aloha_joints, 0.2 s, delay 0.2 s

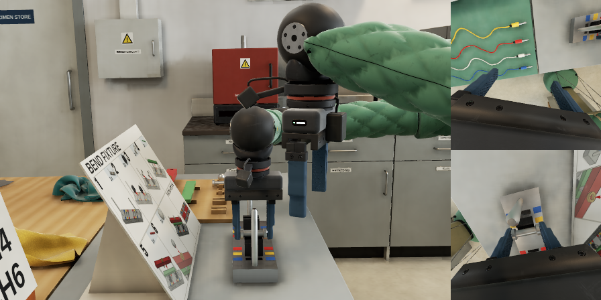R joints 86 10 -81 91 -95 98 -7, 736 188 76, 0 0 -100, 100 -4 0, 53. L joints 98 70 -78 110 -81 107 -163, 678 452 233, 0 0 -100, -42 -91 0, 110. Torso joints 566. Camera 802 1063 420, -2 -98 -20, -100 2 -2
[1.718, 1.215, -1.367, 1.918, -1.410, 1.870, -2.844, 1.00, 1.494, 0.170, -1.408, 1.591, -1.654, 1.717, -0.127, 0.48, 0.566]

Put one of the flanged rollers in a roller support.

[1.718, 1.215, -1.367, 1.918, -1.410, 1.870, -2.844, 1.00, 1.488, 0.170, -1.413, 1.588, -1.661, 1.710, -0.130, 0.39, 0.566]
